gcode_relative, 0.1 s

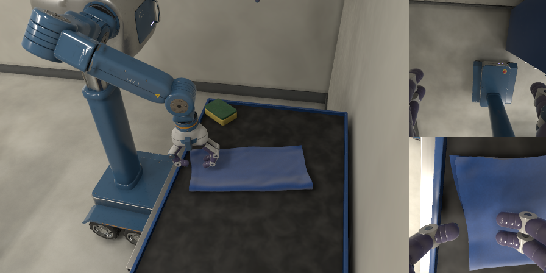R 483 -467 25, 6 1 -100, 97 23 6, 39, tips 0 -29 130, 12 28 131, -12 28 131. L 546 224 247, 0 0 -100, 0 -100 0, 126, tips 0 75 145, 12 -74 147, -12 -74 147. Camera 756 -1120 766, -25 70 -67, 96 27 -8

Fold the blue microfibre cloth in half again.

T1 G91 G1 X-0.1 Y0.0 Z-4.8 A0.0 B0.0 C0.0 S39.5
